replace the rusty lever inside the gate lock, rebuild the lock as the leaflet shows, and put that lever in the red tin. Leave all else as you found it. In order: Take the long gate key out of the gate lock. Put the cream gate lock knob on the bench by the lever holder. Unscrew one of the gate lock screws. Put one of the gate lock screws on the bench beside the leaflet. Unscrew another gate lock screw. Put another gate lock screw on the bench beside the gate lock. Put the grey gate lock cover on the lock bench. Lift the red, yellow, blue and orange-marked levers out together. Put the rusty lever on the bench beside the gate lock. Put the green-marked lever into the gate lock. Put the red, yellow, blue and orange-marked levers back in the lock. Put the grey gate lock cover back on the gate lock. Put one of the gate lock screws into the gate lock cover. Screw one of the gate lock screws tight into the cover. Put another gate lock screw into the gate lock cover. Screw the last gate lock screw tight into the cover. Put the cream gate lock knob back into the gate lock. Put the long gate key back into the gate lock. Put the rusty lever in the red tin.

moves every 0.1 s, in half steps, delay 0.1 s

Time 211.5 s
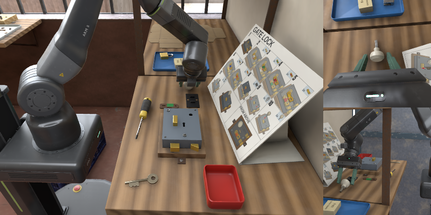C537 R527628463502581559600500497056e474503418

R497498499
R497498499500500500460
R497498499500500500460
R499498498500500500460
hold
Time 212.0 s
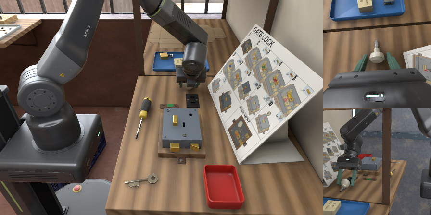C537 R527628463502581559600500497056e474503419

hold
R497498499500500500460
hold
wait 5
R499492498
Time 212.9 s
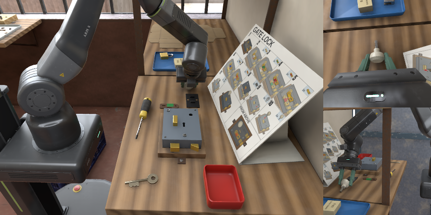C537 R527628463502581559600500497041e474503419

R499484494
R496466474488500500500
R494452452472500501500
R492444430459500502500
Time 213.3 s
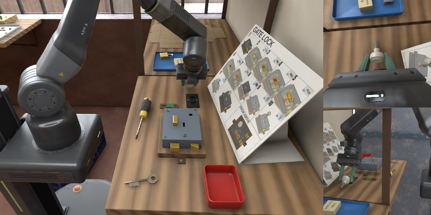C537 R526622458501586550600500497041e467498417

R492446411450500502500
R493450401444502501500
R493454396442502500500
R491456393440500501500
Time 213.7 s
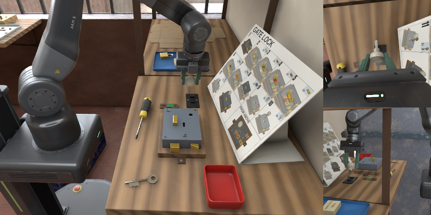C537 R525611437500599513600501496041e456492415

R490456391440500501500
R492460390437500501500
R492462390437500501500
R491472393438502503500
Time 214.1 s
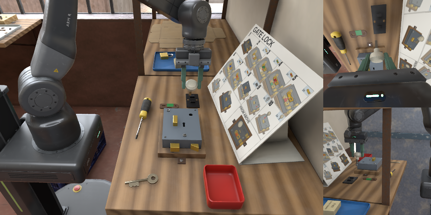C537 R523602414499595468600500496041e454490414

R492482402443502502500
R495502430461500501500
R495514461477500500500
R497512483
